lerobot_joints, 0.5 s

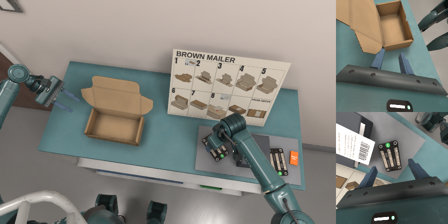R joints 103 68 -104 103 -85 88 -6, 441 -355 87, 0 0 -100, -65 76 0, 86. L joints 65 47 -49 75 112 -97 90, 507 229 119, -15 -69 -71, -90 39 -18, 40. Torso joints 355. Base. Camera 194 -191 938, 38 5 -93, 14 -99 0
{"right_j1.pos": 103.3, "right_j2.pos": 67.6, "right_j3.pos": -103.8, "right_j4.pos": 102.9, "right_j5.pos": -85.4, "right_j6.pos": 87.6, "right_j7.pos": -5.8, "right_grip.pos": 78, "left_j1.pos": 64.6, "left_j2.pos": 47.2, "left_j3.pos": -49.4, "left_j4.pos": 74.6, "left_j5.pos": 112.1, "left_j6.pos": -96.6, "left_j7.pos": 89.8, "left_grip.pos": 36, "t1.pos": 354.9, "forward.pos": 0.0, "left.pos": 0.0, "turn_left.pos": 0.0}

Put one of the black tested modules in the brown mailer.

{"right_j1.pos": 103.4, "right_j2.pos": 67.5, "right_j3.pos": -103.8, "right_j4.pos": 102.9, "right_j5.pos": -85.5, "right_j6.pos": 87.7, "right_j7.pos": -5.8, "right_grip.pos": 78, "left_j1.pos": 60.2, "left_j2.pos": 45.1, "left_j3.pos": -44.4, "left_j4.pos": 59.3, "left_j5.pos": 128.3, "left_j6.pos": -96.9, "left_j7.pos": 106.3, "left_grip.pos": 36, "t1.pos": 354.8, "forward.pos": 0.0, "left.pos": 0.1, "turn_left.pos": 0.0}
